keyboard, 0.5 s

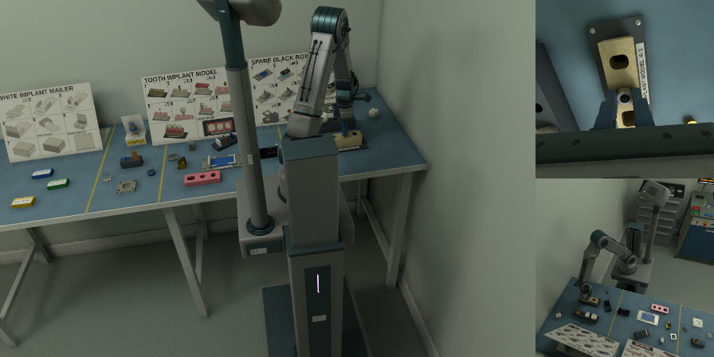R 220 958 1444, 1 100 0, 3 0 -100, 19. Base. Camera 1032, -6 63 77, 100 10 0

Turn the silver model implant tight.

> e59 x10
